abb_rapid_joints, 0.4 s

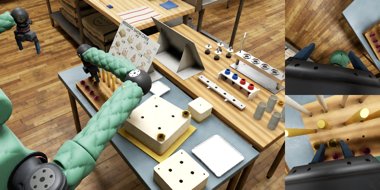R joints 99 1 -104 79 -91 79 -82, 813 239 96, 20 -6 -98, -34 -94 -1, 49. L joints 108 80 -93 109 98 -103 45, 641 567 270, 0 0 -100, 26 -97 0, 110. Torso joints 539. Base. Camera -151 -743 1151, 63 41 -66, 56 -83 1
T_ROB_R: MoveAbsJ [98.6,1.4,-103.7,79.4,-91.5,79.2,-81.6], vmax, fine, tool0;
T_ROB_R: g_MoveTo 49.5;
T_ROB_L: MoveAbsJ [108.4,80.3,-93.0,109.3,97.6,-103.0,44.8], vmax, fine, tool0;
T_ROB_L: g_MoveTo 110.0;
Set_torso [539.3];
Set_base [0.0,0.0,0.0];

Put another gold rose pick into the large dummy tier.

T_ROB_R: MoveAbsJ [97.8,1.3,-104.2,79.3,-92.1,78.6,-81.3], vmax, fine, tool0;
